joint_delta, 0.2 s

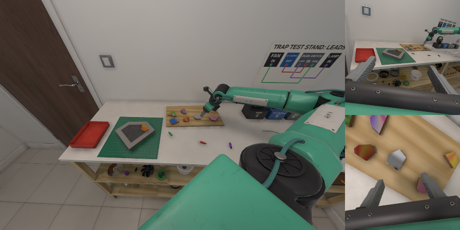R joints 75 99 -87 112 -106 58 12, 464 -606 951, 37 -11 -92, 9 -99 15, 78. L joints -12 34 51 125 127 -87 137, 363 392 1134, 43 -90 -7, -90 -43 1, 110. Torso joints 653. Base. Head -37 41. Camera 119 -52 1453, 60 -46 -66, -61 -79 0

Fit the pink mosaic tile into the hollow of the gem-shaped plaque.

R527544438427630415334500 L499498498499498499496500 T503 B500500500
